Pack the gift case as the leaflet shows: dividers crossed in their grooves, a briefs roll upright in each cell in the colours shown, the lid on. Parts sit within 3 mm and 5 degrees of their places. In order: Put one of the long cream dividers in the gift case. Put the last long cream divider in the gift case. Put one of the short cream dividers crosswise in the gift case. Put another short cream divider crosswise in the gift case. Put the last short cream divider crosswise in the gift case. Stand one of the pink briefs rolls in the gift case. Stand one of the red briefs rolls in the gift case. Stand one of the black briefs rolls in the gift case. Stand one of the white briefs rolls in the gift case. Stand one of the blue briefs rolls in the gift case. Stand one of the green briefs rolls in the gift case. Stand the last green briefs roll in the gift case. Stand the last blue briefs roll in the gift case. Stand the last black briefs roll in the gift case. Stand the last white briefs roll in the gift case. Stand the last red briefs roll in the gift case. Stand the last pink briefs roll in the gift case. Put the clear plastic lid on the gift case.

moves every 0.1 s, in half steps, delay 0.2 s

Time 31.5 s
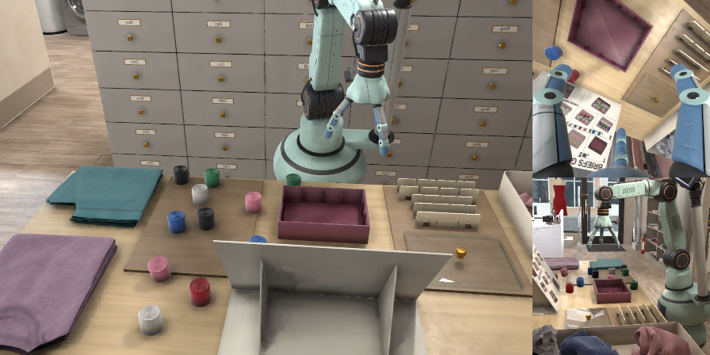C531 R559629510500600500599500488142t500418647i571541647m429541647e547563596

hold
R507502504500502500500
R519504510500506500500
R530506518500512500500
R541510526500518500500t500501500i499500500m501500500
R551512533500522500500t500503501i496498502m504498502
R560514536500528500500t500508503i490494504m510494504
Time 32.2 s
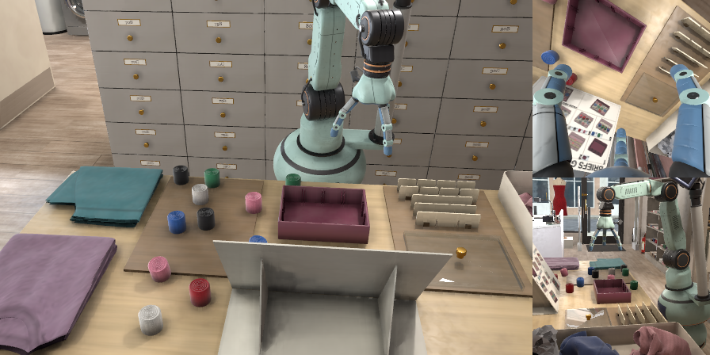C531 R565630514500600500598500479142t500418647i571541647m429541647e547562598

R561516537501532499500t500504500i497498500m503498500
R560516536501534499500t500504499i498499498m502499498
R558516535500534497500t500506498i497498498m503498498
R557516536500534497500t500507501i491495502m509495502
R553516535500534500500t500502499i498499499m502499499
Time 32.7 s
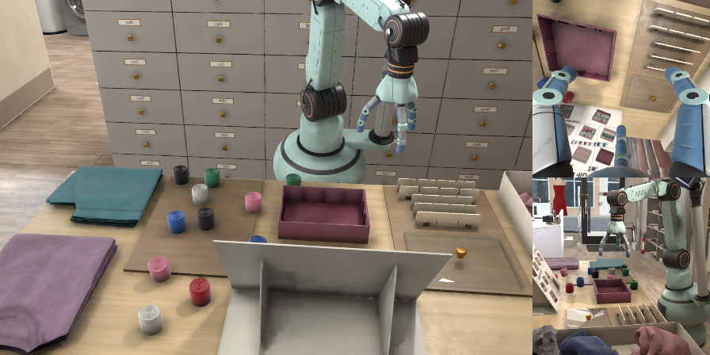C531 R583635524500600500586500448129t500428647i563536647m437536647e546561602

R551514533500534500500t500508500i493496499m508496499
R551516533501534499500t500508499i495497498m505497498
R550516532501534499500t500508500i492495499m508495499
R549518530501534499500t500507500i491495500m509494500
R549516530500534497500t500506500i490494500m510494500
